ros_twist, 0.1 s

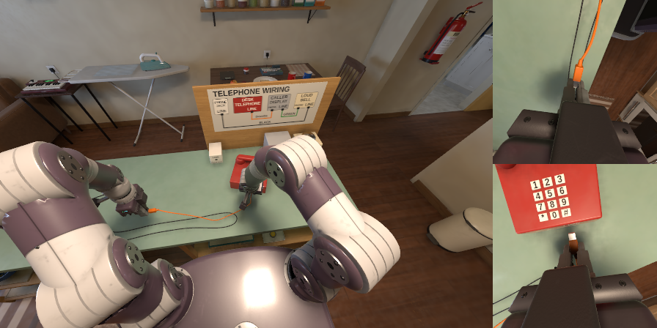R 414 -91 100, 32 -11 -94, -31 -95 0, 14. L 341 345 166, 0 0 -100, -100 -6 0, 7. Base. Camera 18 -9 775, 64 -9 -76, -14 -99 0

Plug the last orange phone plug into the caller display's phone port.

right_twist: {linear: {x: -0.003, y: -0.002, z: -0.148}, angular: {x: 0.00, y: 0.00, z: 0.00}}
right_gripper: {position: 0.000}
left_twist: {linear: {x: 0.000, y: 0.000, z: 0.000}, angular: {x: 0.00, y: 0.00, z: 0.00}}
left_gripper: {position: 0.000}
cmd_vel: {linear: {x: 0.000, y: 0.000}, angular: {z: 0.00}}
